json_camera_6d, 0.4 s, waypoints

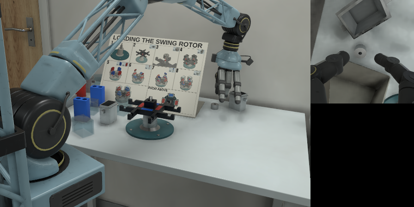R 265 -45 1382, -14 93 34, 7 36 -93, 47, tips 0 -36 176, 30 125 157, 0 34 178, -30 125 157. Base. Camera 514, 3 -93 -36
{"arm": {"position": [0.265, -0.045, 1.382], "rotation": [0.988, 0.105, 0.115, 0.070, 0.357, -0.932], "gripper": 0.047, "thumb": [0.000, -0.036, 0.176], "index": [0.030, 0.125, 0.157], "middle": [0.000, 0.034, 0.178], "ring": [-0.030, 0.125, 0.157]}, "base": [0.000, 0.000, 0.000]}

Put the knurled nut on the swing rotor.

{"arm": {"position": [0.246, -0.002, 1.403], "rotation": [0.988, 0.105, 0.114, 0.070, 0.357, -0.932], "gripper": 0.047, "thumb": [0.000, -0.037, 0.176], "index": [0.030, 0.124, 0.158], "middle": [0.000, 0.034, 0.178], "ring": [-0.030, 0.124, 0.158]}, "base": [0.000, 0.000, 0.000]}
